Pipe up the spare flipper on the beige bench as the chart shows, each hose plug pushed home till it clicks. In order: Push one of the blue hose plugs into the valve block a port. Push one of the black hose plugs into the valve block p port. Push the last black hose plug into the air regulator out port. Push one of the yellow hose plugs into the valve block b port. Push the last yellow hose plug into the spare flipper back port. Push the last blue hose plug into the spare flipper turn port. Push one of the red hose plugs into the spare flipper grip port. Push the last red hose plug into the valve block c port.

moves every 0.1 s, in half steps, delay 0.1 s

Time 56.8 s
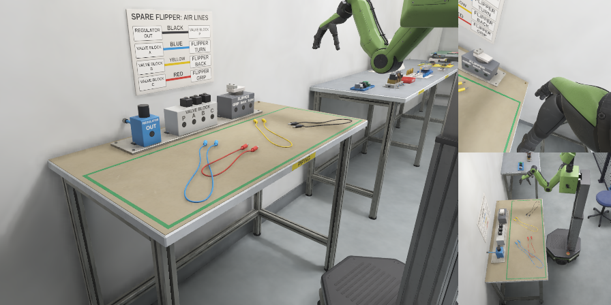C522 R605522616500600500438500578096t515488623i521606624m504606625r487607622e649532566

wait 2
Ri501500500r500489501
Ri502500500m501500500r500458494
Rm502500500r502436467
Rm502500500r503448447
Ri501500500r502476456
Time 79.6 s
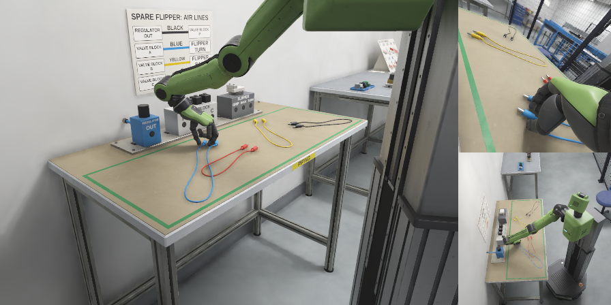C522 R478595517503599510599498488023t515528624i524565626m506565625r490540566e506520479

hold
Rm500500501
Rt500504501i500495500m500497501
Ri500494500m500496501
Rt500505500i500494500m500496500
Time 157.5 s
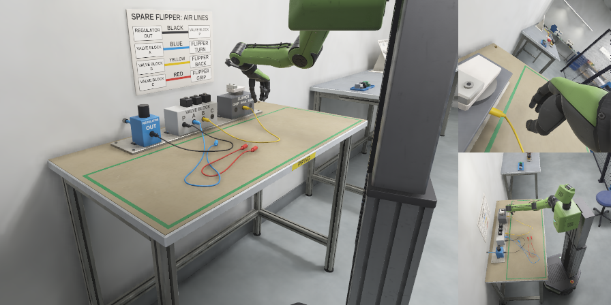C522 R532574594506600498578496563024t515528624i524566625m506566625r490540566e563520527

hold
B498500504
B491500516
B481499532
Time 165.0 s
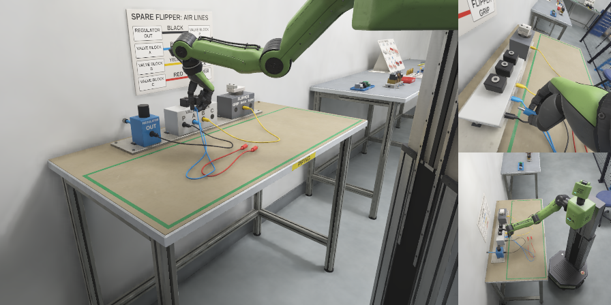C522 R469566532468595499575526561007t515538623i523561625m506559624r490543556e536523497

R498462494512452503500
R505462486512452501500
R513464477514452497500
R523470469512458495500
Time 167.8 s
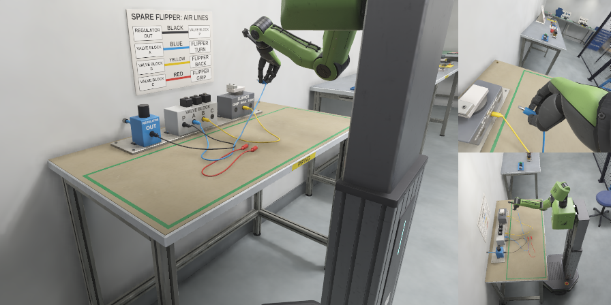C522 R536553585474596512578514561007t516538623i523561625m506559624r490543556e584529520

B507499483
R498498500500498500500
hold
R500498498
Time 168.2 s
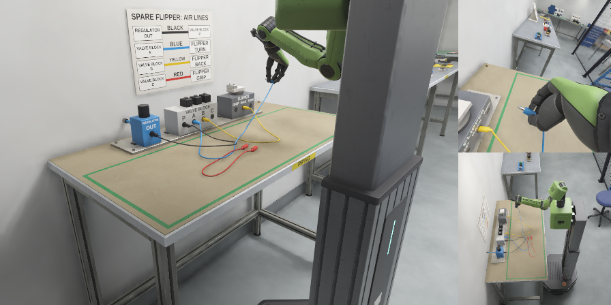C522 R543553589474596513582514556007t516538623i523561625m506559624r490543556e587529521

hold
hold
hold
B500500500
hold
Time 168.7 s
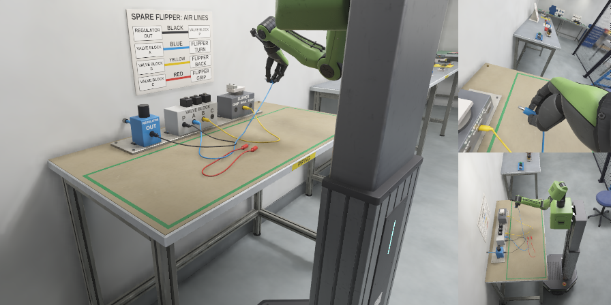C522 R543553589474596513581514557007t516538623i523561625m506559624r490543556e587529521

R500502500
R500510500e500512500
R500526500e500526500
R500540500e500538498
R498550500e500542496
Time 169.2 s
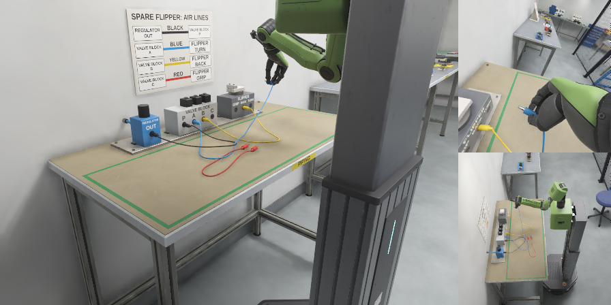C522 R543556589474596513581514557007t516538623i523561625m506559624r490543556e587532521

R498548498e500544498
R500542498e500544500
R500542500e500544500
R500544500e500542500
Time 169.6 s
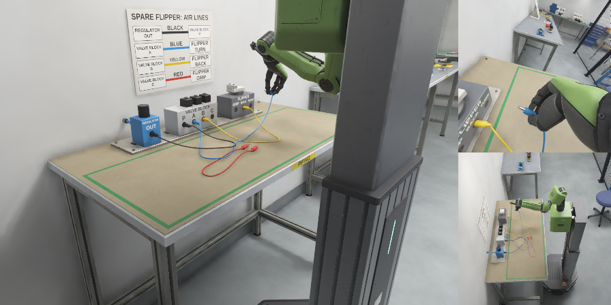C522 R543565589474596513581514557007t516538623i523561625m506559624r490543556e587541521

R498542500e500542500
R498536500e498542502
R498526500e498536504
hold
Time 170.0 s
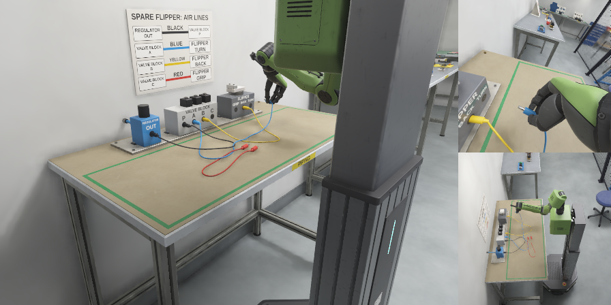C522 R543575589474596513581514557007t516538623i523561625m506559624r490543556e587551521

hold
hold
R502502498t500513495
hold
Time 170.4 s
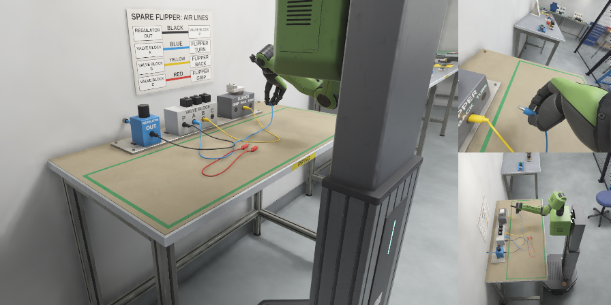C522 R543577589474596513581514557007t516538623i523561625m506559624r490543556e586553521

hold
R499510514494492494500
R495520532487484489500
R492528548481478487500
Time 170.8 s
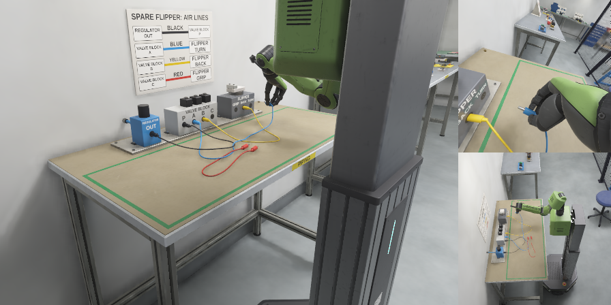C522 R543578590476596510580514558007t515538623i523561625m506559624r490543556e586553522

R491530556479476487500
R488522547486482493500
R487510533494490500500
R493502516
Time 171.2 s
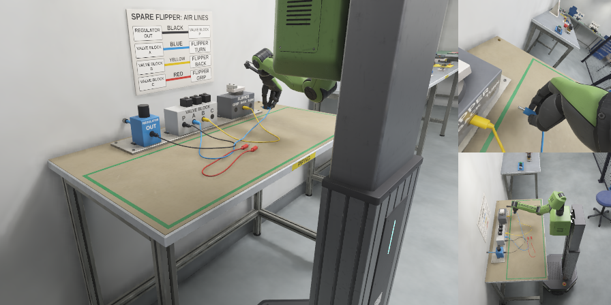C522 R542583599483598495572516568007t515538623i523561625m506559624r490543556e576548528

R498500504502498500500
hold
hold
hold
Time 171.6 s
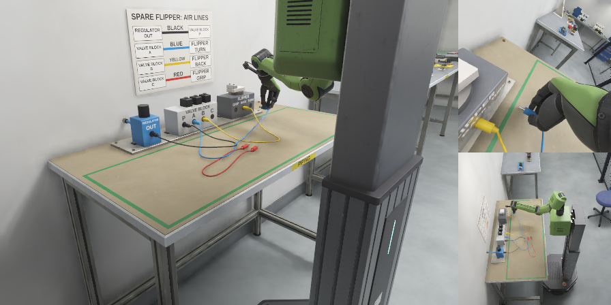C522 R540584602483598493570517570007t515538623i523561625m506559624r490543556e575547529

R500500500500500500500
hold
R494500504498500500500
R475500523492500504500
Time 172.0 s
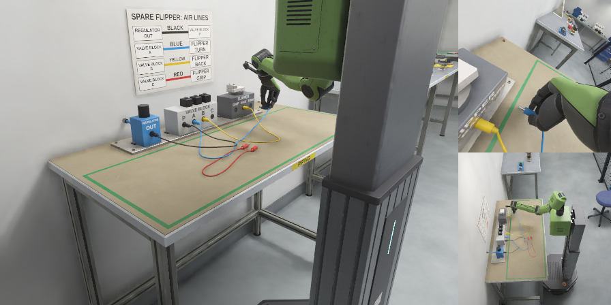C522 R540584602483598493570517570007t515538623i523561625m506559624r490543556e575547529

R460500538490500506500
R463500534492500506500
R477500521494500504500
R487498513
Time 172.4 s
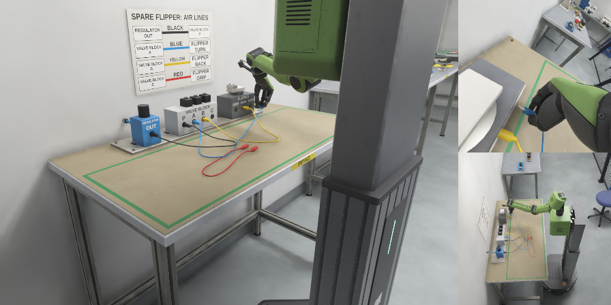C522 R533584609479597486569525568007t515538623i523561625m506559624r490543556e566542534

R490498508498500502500
R490498508498500502500
R490500508
hold
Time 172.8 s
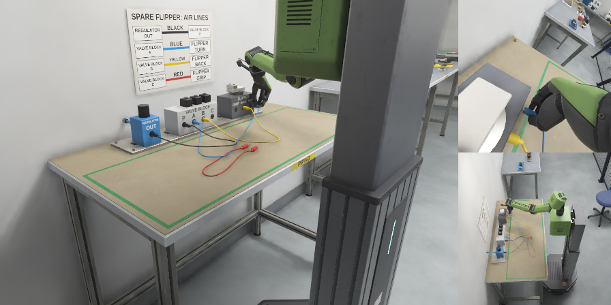C522 R531584611477596484568527568007t515538623i523561625m506559624r490543556e562538536

hold
hold
R498500500500500500500
hold
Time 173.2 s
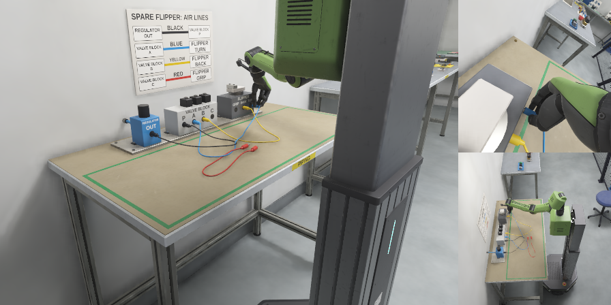C522 R530584611477596484568527568007t515538623i523561625m506559624r490543556e562538536

hold
Rt502513495
hold
Rt502514495i499491497m500493497
